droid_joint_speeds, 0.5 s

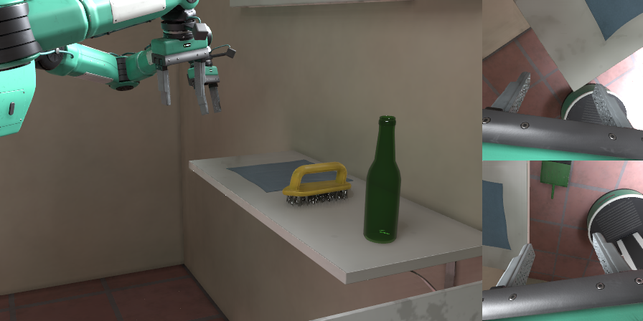R joints 97 6 -80 79 -81 94 -80, 583 101 1108, -3 14 -99, -43 -89 -12, 78. L joints -6 75 21 119 81 -95 26, 461 502 1011, 25 -8 -96, 4 -100 9, 84. Torso joints 630. Camera 1135 -956 1262, -36 90 -24, 93 37 0

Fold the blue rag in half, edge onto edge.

[-0.15, -0.12, -0.04, -0.04, -0.19, -0.44, 1.05, 0.46, 0.79, -0.16, -0.95, -0.25, -0.40, 0.33, 0.29, 0.38, 0.001]
